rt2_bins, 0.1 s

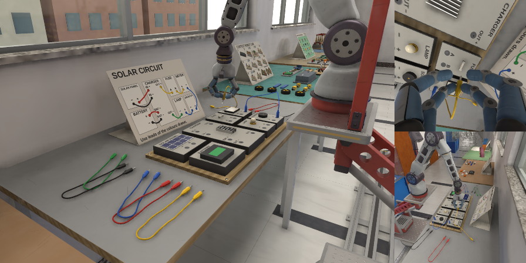R 675 -44 138, 7 -12 -99, 92 39 2, 22, tips 18 -20 130, 18 18 128, -18 8 144, -18 -15 146. Base. Camera 128 991 451, 51 -78 -37, -84 -55 -1

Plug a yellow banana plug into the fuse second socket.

0 122 126 124 122 125 131 210 128 128 128 128 128 128 128 128 128 128 128 128 128 128 128
